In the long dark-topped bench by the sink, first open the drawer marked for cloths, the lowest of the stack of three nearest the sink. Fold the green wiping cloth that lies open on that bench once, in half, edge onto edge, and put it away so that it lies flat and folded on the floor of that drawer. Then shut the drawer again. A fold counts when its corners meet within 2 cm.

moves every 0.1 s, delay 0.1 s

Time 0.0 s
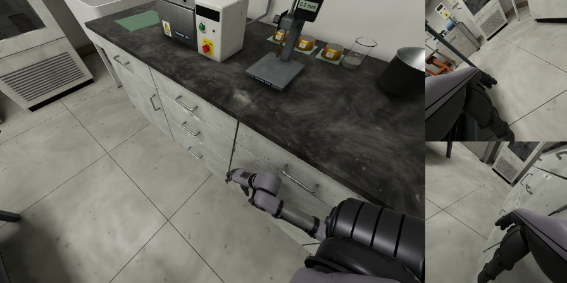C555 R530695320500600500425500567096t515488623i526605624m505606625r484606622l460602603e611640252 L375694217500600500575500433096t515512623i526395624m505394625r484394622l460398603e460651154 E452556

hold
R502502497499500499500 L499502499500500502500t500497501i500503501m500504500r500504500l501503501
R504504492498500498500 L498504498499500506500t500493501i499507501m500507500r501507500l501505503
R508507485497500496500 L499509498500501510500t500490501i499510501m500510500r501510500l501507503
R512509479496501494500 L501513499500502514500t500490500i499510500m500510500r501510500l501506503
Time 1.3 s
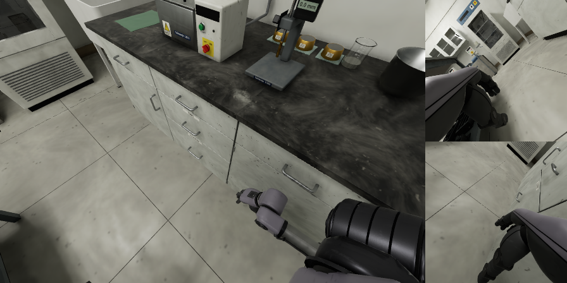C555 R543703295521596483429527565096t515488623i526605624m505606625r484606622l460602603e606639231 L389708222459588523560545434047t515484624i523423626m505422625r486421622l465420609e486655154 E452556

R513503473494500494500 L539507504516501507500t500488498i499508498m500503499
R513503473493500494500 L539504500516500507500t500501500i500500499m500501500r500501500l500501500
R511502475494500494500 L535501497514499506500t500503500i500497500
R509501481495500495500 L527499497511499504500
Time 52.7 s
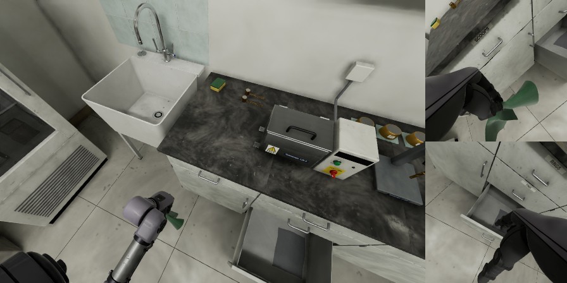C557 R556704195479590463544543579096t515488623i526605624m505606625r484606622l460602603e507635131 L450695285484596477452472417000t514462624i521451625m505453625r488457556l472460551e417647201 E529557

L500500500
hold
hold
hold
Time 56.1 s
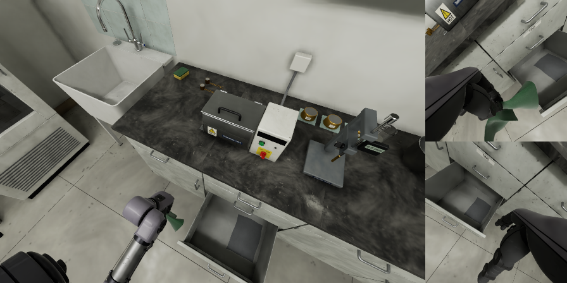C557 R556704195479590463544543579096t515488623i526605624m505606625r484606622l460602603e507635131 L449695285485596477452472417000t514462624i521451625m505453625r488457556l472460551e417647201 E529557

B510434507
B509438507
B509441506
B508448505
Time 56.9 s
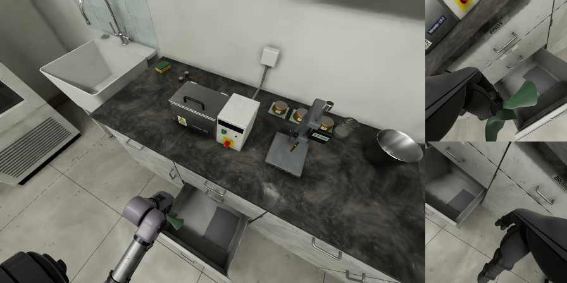C557 R556704195479590463544543579096t515488623i526605624m505606625r484606622l460602603e505635132 L450695285484596477452472417000t514462624i521451625m505453625r488457556l472460551e415647202 E529557

B503481502
B501488501
hold
hold
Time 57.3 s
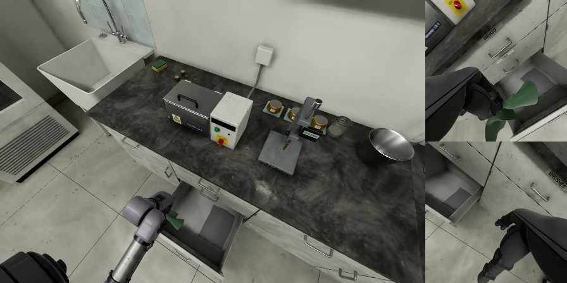C557 R556704195479590463544543579096t515488623i526605624m505606625r484606622l460602603e507635131 L450695285484596477452472417000t514462624i521451625m505453625r488457556l472460551e417647201 E529557

hold
hold
hold
hold
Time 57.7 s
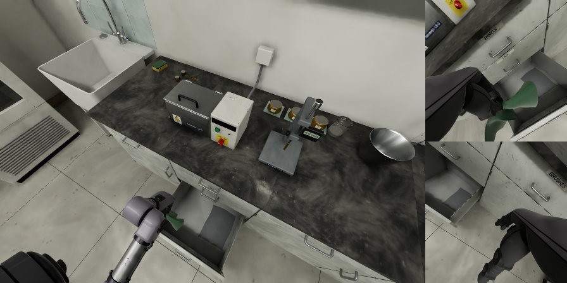C557 R556704195479590463544543579096t515488623i526605624m505606625r484606622l460602603e507635131 L450695285484596477452472417000t514462624i521451625m505453625r488457556l472460551e417647201 E529557

hold
hold
hold
hold
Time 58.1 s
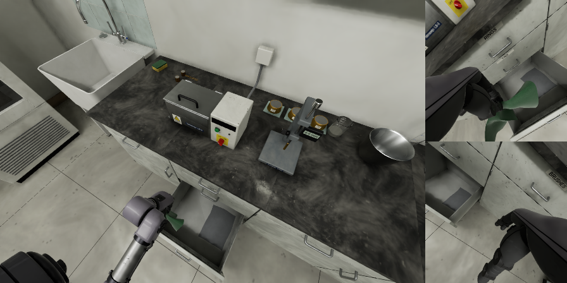C557 R556704195479590463544543579096t515488623i526605624m505606625r484606622l460602603e507635131 L449695285484596477452472417000t514462624i521451625m505453625r488457556l472460551e417647201 E529557

hold
hold
hold
R500501500
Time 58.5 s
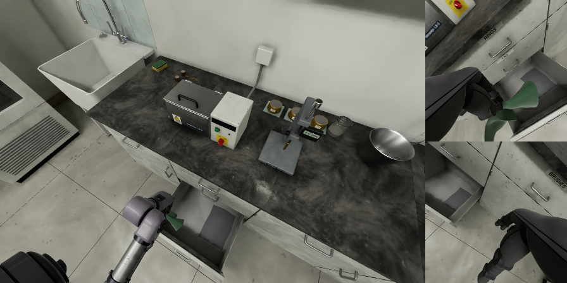C557 R556704195479590463544543579096t515488623i526605624m505606625r484606622l460602603e507635131 L449695285484596477452472417000t514462624i521451625m505453625r488457556l472460551e417647201 E529557

R500503500 L500503500
R500506500e500506500 L500506500e500506500
R500509500e500511500 L500510500e500512500
R500513500e500515500 L500513500e500515500
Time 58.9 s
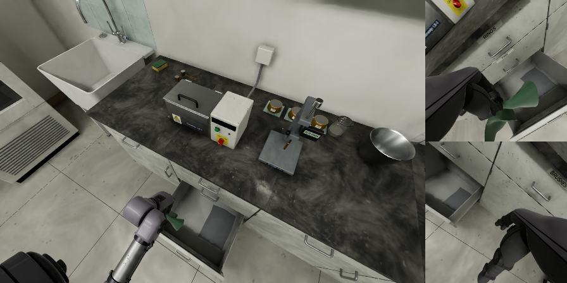C557 R556704195479590463544543579096t515488623i526605624m505606625r484606622l460602603e507634131 L450695285484596477452472417000t514462624i521451625m505453625r488457556l472460551e417646201 E529557

R500516500e500517500 L500516500e500517500
R500520500e500520500 L500519500e500520500
R500523500e500522500 L500523500e500522500
R500525500e500522500 L500526500e500522500
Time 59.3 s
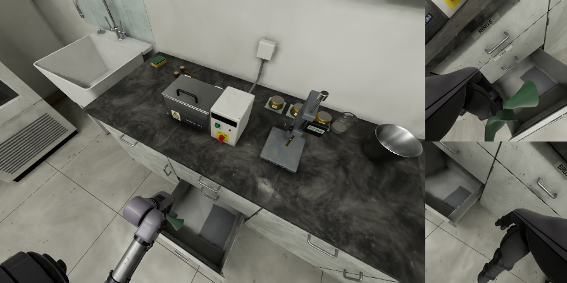C557 R556704195479590463544543579096t515488623i526605624m505606625r484606622l460602603e507634131 L450695285484596477452472417000t514462624i521451625m505453625r488457556l472460551e417646201 E529557

R500525500e500522501 L500525500e500521500
R500524500e500521500 L500523500e500521500
R500522500e500521500 L500522500e500521500
R500520500e500521500 L500521500e500521500
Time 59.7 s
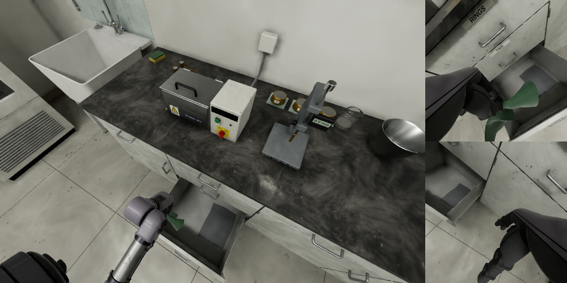C557 R556706195479590463544543579096t515488623i526605624m505606625r484606622l460602603e508634131 L450697285484596477452472417000t514462624i521451625m505453625r488457556l472460551e417646201 E529557

R500520500e500521500 L500520500e500521500
R500522500e500521500 L500521500e500521500
R500520500e500521500 L500520500e500521500
R500521500e500521500 L500521500e500521500
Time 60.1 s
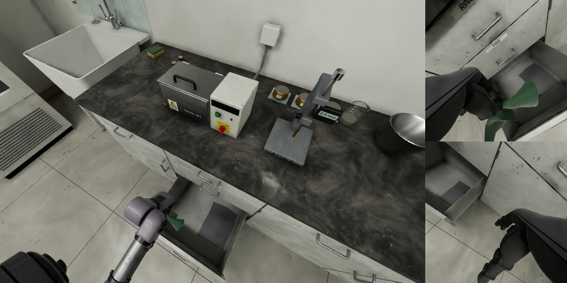C557 R556706195479590463544543579096t515488623i526605624m505606625r484606622l460602603e508634131 L450697285484596477452472417000t514462624i521451625m505453625r488457556l472460551e417646201 E529557

R500521500e500521500 L500521500e500522500
R500521500e500521500 L500521500e500521500
R500521500e500521500 L500521500e500521500
R500521500e500521500 L500521500e500521500
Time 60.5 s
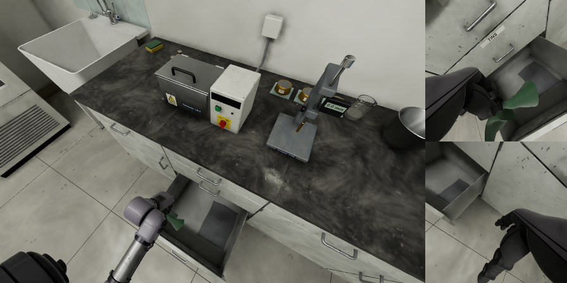C557 R556705195479590463544543579096t515488623i526605624m505606625r484606622l460602603e508634131 L450697285484596477452472417000t514462624i521451625m505453625r488457556l472460551e417646201 E529557

R500520500e500521500 L500520500e500521500
R500522500e500522500 L500522500e500522500
R500522500e500522500 L500522500e500522500
R500520500e500521500 L500520500e500521500
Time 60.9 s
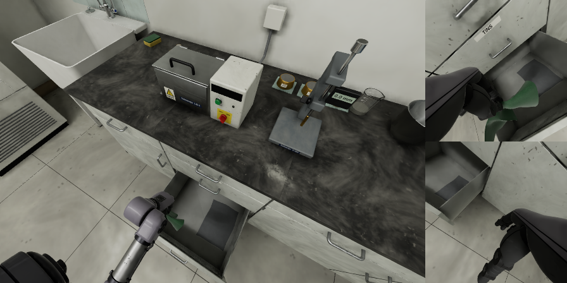C557 R556705195479590463544543579096t515488623i526605624m505606625r484606622l460602603e508635131 L450697285484596477452472417000t514462624i521451625m505453625r488457556l472460551e417647201 E529557

R500520500e500521500 L500520500e500522500
R500521500e500521500 L500521500e500521500
R500522500e500521500 L500522500e500521500
R500521500e500521500 L500521500e500521500
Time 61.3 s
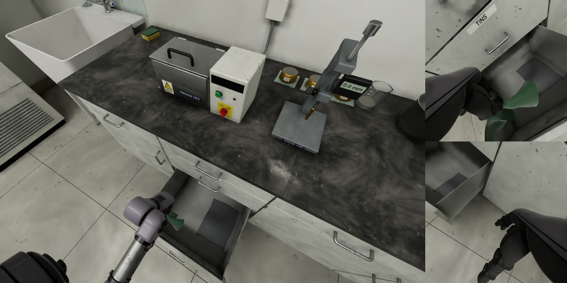C557 R556705195479590463544543579096t515488623i526605624m505606625r484606622l460602603e508634131 L450697285484596477452472417000t514462624i521451625m505453625r488457556l472460551e417646201 E529557

R500522500e500522500 L500522500e500522500
R500521500e500522500 L500521500e500522500
R500522500e500522500 L500521500e500522500
R500523500e500522500 L500522500e500522500
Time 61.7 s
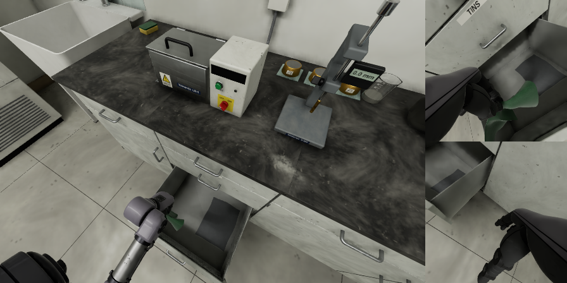C557 R556705195479590463544543579096t515488623i526605624m505606625r484606622l460602603e508634131 L450697285484596477452472417000t514462624i521451625m505453625r488457556l472460551e417646201 E529557

R500521500e500522500 L500521500e500522500
R500521500e500522500 L500522500e500521500
R500522500e500521500 L500522500e500521500
R500521500e500521500 L500521500e500521500
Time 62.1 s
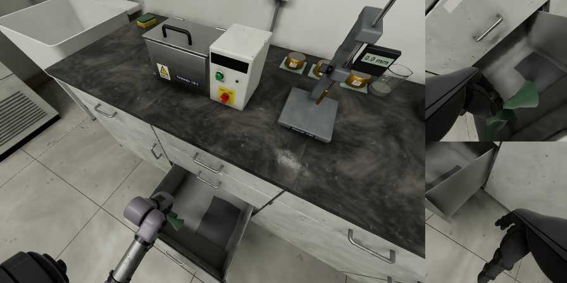C557 R556705195479590463544543579096t515488623i526605624m505606625r484606622l460602603e508634131 L450697285484596477452472417000t514462624i521451625m505453625r488457556l472460551e417646201 E529557

R500521500e500522500 L500521500e500522500
R500521500e500522500 L500521500e500522500
R500521500e500521500 L500521500e500521500
R500521500e500521500 L500522500e500521500
